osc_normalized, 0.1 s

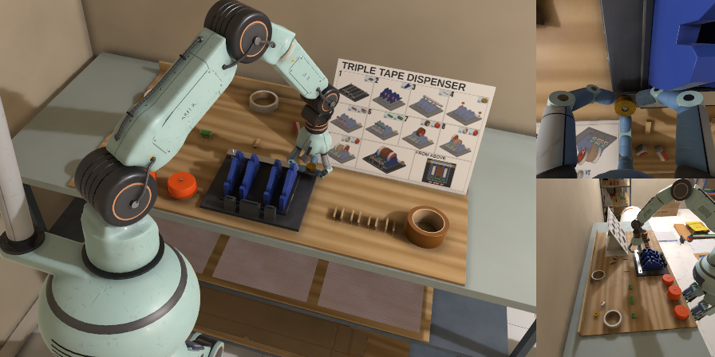R 458 -275 41, 0 0 -100, 51 86 0, 33, tips 0 -25 133, 21 12 133, -21 12 133. Base. Camera -612 -478 1035, 69 21 -69, 32 -95 3

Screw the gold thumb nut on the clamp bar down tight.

[0.000, 0.000, 0.000, 0.000, 0.000, 0.000, 0.56, 0.000, 0.019, 0.000, -0.012, -0.009, 0.000, 0.016, -0.009, 0.000, 0.000, 0.000, 0.000]
